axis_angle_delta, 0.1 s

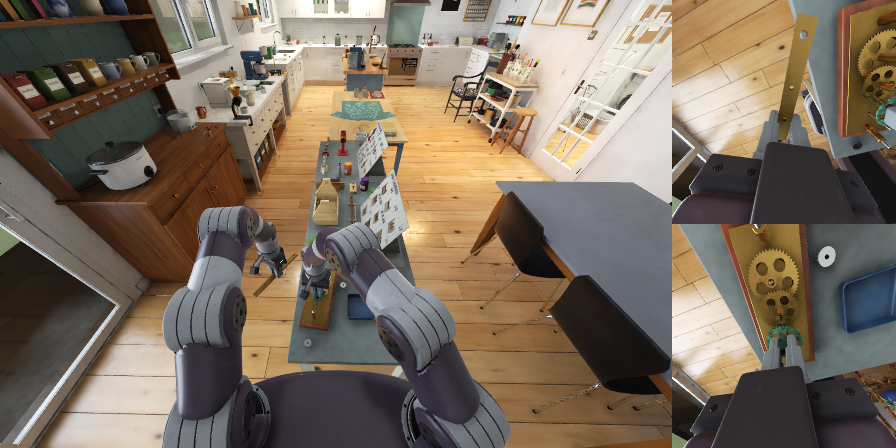R 448 70 100, 0 0 -100, -16 -99 0, 11. L 518 233 123, 0 0 -100, -55 -83 0, 18. Base. Camera 26 2 868, 72 0 -70, 0 -100 0

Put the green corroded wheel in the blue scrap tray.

right position: 0.0 0.0 0.6; gripper: 0.6
left position: 0.0 0.0 0.1; gripper: 0.7
base: 0.0 0.0 0.0
